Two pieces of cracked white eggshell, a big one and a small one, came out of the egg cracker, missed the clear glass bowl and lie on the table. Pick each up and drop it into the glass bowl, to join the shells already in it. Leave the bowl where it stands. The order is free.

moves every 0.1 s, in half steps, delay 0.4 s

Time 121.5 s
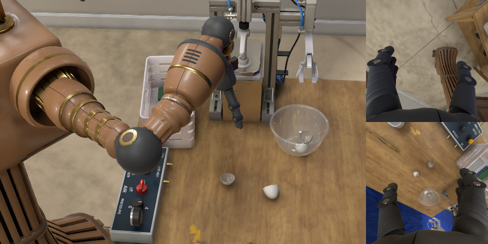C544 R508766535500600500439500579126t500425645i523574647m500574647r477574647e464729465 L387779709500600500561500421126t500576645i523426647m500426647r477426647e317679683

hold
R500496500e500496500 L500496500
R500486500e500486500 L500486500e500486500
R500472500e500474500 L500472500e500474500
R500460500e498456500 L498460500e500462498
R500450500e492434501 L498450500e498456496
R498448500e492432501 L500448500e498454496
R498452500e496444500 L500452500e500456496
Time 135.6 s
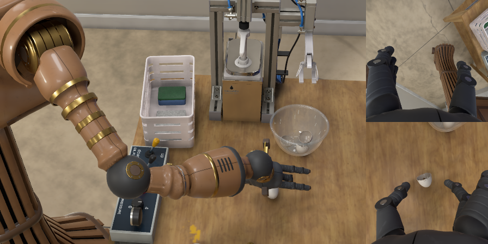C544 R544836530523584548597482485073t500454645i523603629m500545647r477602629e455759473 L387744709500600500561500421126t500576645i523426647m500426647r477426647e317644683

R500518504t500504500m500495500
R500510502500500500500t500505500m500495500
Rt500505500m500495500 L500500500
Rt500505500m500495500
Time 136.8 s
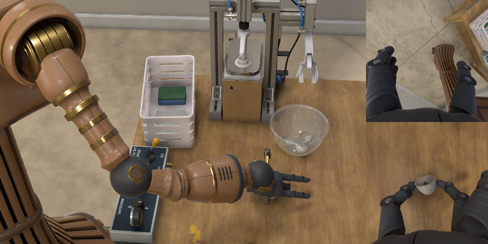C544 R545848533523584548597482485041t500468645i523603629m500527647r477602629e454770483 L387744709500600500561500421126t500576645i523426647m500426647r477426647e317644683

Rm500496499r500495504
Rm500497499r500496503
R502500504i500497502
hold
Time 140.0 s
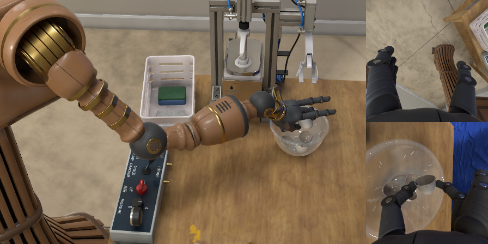C544 R575829583563568538574433497037t500470645i523595635m500525646r477595635e461784524 L388744709500600500561500421126t500576645i523426647m500426647r477426647e317644683

R500494496t500499500m500499500
R497492494t500498500m500502500
R495490494t500497500m500503500
R495484492t500496500m500504500
R493478487t500492500i500502498m500510500r500502498
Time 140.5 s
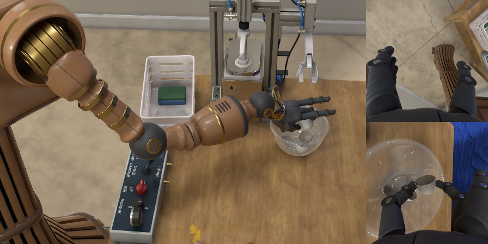C544 R575829583563568538574433497037t500470645i523595635m500525647r477595635e461784524 L387744709500600500561500421126t500576645i523426647m500426647r477426647e317644683

R493464467t500485500i500504496m500517500r500505496
R494448446t500488500i500506495r500506495
R495440428m500510500r500505496
R497440416i500504497
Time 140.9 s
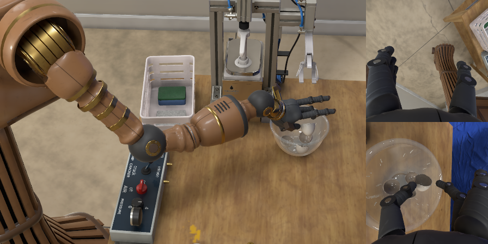C544 R575827582563568538574433497042t500467645i523595635m500527647r477595635e461784522 L387744709500600500561500421126t500576645i523426647m500426647r477426647e317644683

R497442410r500502498
R489450415
R465474449
R437498490
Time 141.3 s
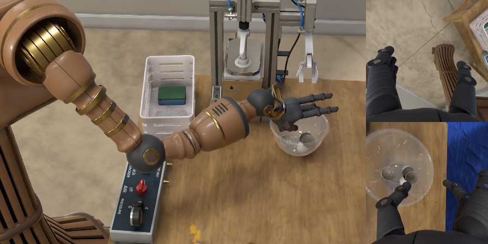C544 R573816571563568537574433497070t500455645i523601631m500543647r477600631e461780508 L387744709500600500561500421126t500576645i523426647m500426647r477426647e317644683

R425514530 L498500500
R423520554
R429516552 L502500500
R439508536
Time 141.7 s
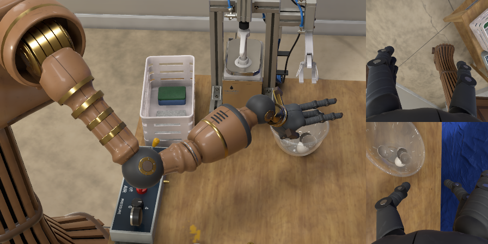C544 R570807554563568538574433497073t500454645i523603629m500544647r477602629e460768486 L388744709500600500561500421126t500576645i523426647m500426647r477426647e317644683

R453498517
R468492501 L500498498
R483492496 L498498498
R494496499
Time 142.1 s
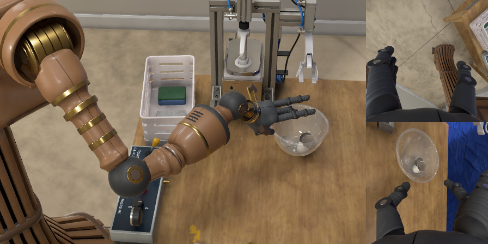C544 R553810563563568538574433497073t500454645i523603629m500544647r477602629e453772484 L387744709500600500561500421126t500576645i523426647m500426647r477426647e317644683

R498500504 L498500502
hold
hold
R500500498
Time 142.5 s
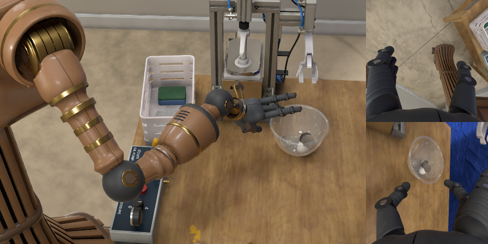C544 R545809565563568538574433497073t500454645i523603629m500544647r477602629e450772481 L388744709500600500561500421126t500576645i523426647m500426647r477426647e317644683

hold
hold
hold
L500500500
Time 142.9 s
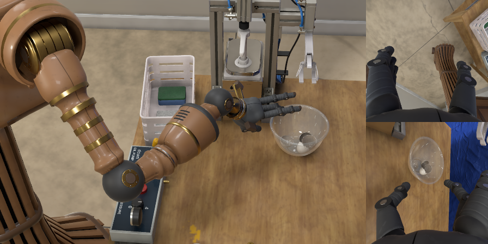C544 R545809566563568538574433497073t500454645i523603629m500544647r477602629e450772481 L388744709500600500561500421126t500576645i523426647m500426647r477426647e317644683

R500498498
L498498498
hold
hold
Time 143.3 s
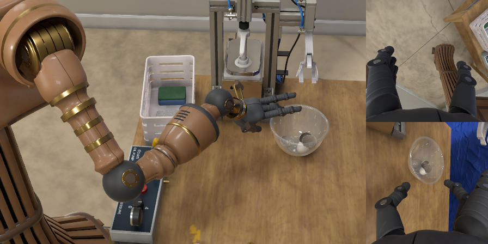C544 R545810565563568538574433497073t500454645i523603629m500544647r477602629e450772481 L388744709500600500561500421126t500576645i523426647m500426647r477426647e317644683

R500498502
hold
hold
R498500496
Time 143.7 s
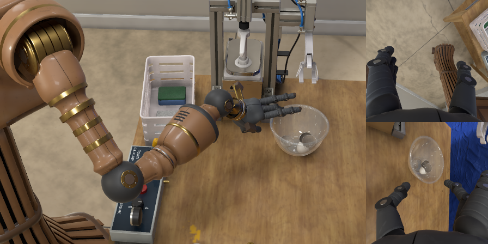C544 R545809565563568538574433497073t500454645i523603629m500544647r477602629e449772481 L387744709500600500561500421126t500576645i523426647m500426647r477426647e317644683

hold
hold
hold
hold
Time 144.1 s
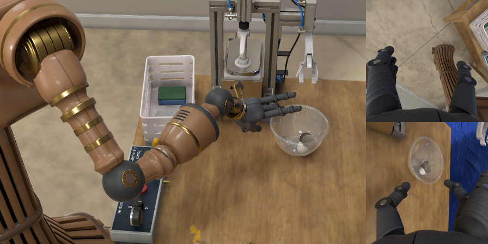C544 R545809565563568538574433497073t500454645i523603629m500544647r477602629e450772481 L387744709500600500561500421126t500576645i523426647m500426647r477426647e317644683

R500498500
done
